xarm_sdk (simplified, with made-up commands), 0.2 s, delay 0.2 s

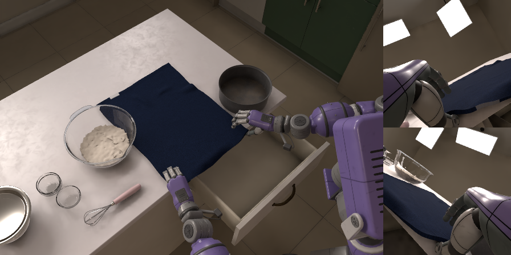R 367 -468 923, 60 -15 -79, 75 -23 62, 40, tips 15 19 124, 21 74 125, 4 74 125, -12 76 121. L 586 -250 925, 25 -67 -70, -40 58 -71, 41, tips 15 -19 124, 21 -75 125, 4 -75 125, -12 -75 121. Camera 510 310 2047, 3 -57 -82, -100 -5 0
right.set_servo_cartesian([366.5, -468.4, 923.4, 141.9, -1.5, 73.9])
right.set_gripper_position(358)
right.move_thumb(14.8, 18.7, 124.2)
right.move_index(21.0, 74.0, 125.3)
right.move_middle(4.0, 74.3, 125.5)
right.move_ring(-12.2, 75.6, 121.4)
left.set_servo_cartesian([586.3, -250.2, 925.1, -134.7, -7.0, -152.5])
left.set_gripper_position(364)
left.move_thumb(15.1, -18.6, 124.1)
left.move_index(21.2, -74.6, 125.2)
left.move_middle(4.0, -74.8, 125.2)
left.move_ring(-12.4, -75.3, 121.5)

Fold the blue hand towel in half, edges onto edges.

right.set_servo_cartesian([361.2, -466.6, 919.0, 141.9, -1.5, 73.9])
right.set_gripper_position(241)
right.move_thumb(14.9, 24.5, 124.2)
right.move_index(21.0, 66.8, 125.2)
right.move_middle(4.1, 66.3, 125.5)
right.move_ring(-12.1, 67.6, 121.4)
left.set_servo_cartesian([583.5, -246.2, 920.6, -134.7, -7.1, -152.5])
left.set_gripper_position(255)
left.move_thumb(15.1, -23.8, 124.1)
left.move_index(21.2, -68.2, 125.2)
left.move_middle(4.1, -66.8, 125.2)
left.move_ring(-12.4, -67.2, 121.4)
